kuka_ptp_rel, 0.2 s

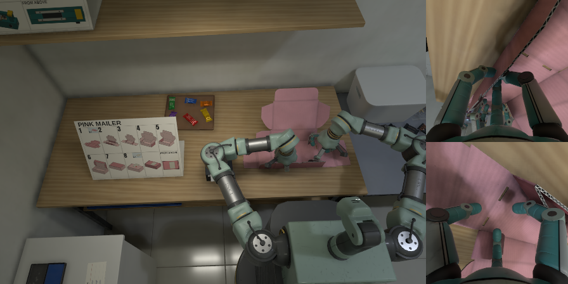R joints 92 35 -90 102 -116 101 126, 494 -121 28, 0 14 -99, 0 99 14, 60, tips 0 -38 140, 33 19 140, -33 19 140. L joints 87 27 -79 116 -127 109 113, 428 44 44, 6 -17 -98, 52 85 -12, 0, tips 0 5 144, 8 -6 144, -5 -3 145. Torso joints 240. Base. Camera -113 335 1192, 50 2 -86, -2 -100 -4

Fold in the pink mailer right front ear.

R: PTP_REL {A1 0.67, A2 4.29, A3 -0.42, A4 0.48, A5 0.74, A6 0.36, A7 -3.99}
R: GRIP(61.6)
L: GRIP(36.1)
